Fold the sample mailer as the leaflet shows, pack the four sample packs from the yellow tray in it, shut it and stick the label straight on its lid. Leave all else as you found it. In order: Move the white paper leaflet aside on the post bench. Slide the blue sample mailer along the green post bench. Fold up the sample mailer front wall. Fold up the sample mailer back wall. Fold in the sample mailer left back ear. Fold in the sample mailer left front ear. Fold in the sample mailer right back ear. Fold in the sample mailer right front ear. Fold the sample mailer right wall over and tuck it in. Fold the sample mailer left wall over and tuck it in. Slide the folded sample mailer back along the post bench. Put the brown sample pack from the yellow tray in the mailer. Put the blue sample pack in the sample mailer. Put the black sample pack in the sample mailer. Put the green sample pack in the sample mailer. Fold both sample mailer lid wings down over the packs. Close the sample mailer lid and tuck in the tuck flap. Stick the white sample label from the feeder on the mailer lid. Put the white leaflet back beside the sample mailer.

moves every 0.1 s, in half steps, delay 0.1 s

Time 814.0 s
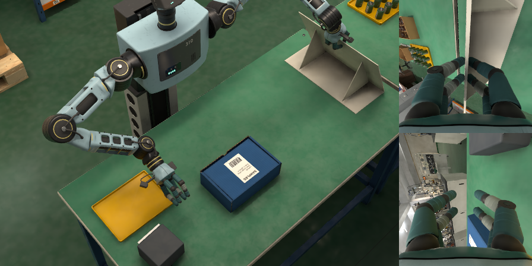C553 R477893479560540430473592530030t519477631i519523631m481523631r481477631e381830505 L636870649536586536435551443000t518508631i519493631m481492632r481507632e561802680

Lt500475483i500536471m500537470r500463470
Lt500477485i500535473m500536472
Lr500464472
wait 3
L497496500
hold
hold
L502492506
L509488511
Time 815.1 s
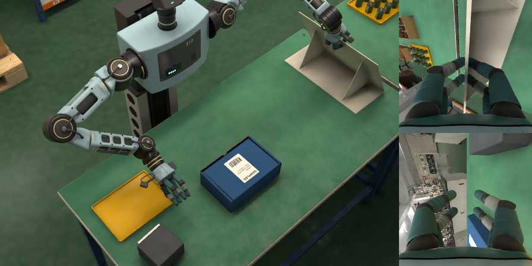C553 R477893479560540430473592530030t519477631i519523631m481523631r481477631e381830505 L636870649535586536435551443000t518507630i519494630m481494631r481506631e561802680

L514484517
L516484518
L514482517
L513478515
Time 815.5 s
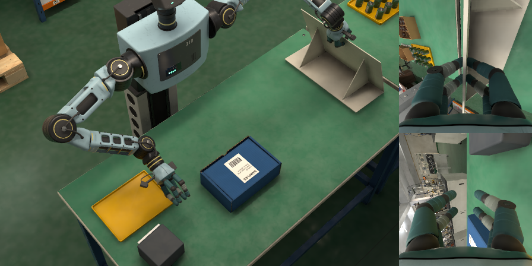C553 R477893479560540430473592530030t519477631i519523631m481523631r481477631e381830505 L639868651535586536435550443000t518507630i519494631m481494631r481506631e561802680

L510474512
L509470511
L504468507
L501466504
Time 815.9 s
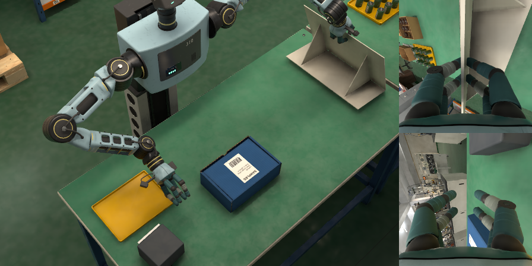C553 R477893479560540430473592530030t519477631i519523631m481523631r481477631e381830505 L641865653535586536435550443000t518507630i519494631m481494631r481506631e561801680

L496466498
L495466497
L492474497502500499500
hold
